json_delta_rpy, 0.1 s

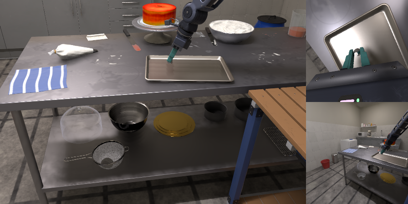R 514 573 911, 16 37 -92, 92 -39 0, 20. Camera -604 842 1411, 83 -14 -54, -16 -99 1

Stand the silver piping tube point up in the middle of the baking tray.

{"arm": {"position": {"x": 2.7, "y": -14.0, "z": -5.7}, "rotation": {"roll": 0.0, "pitch": 0.0, "yaw": -0.3}, "grip": 0.14}}
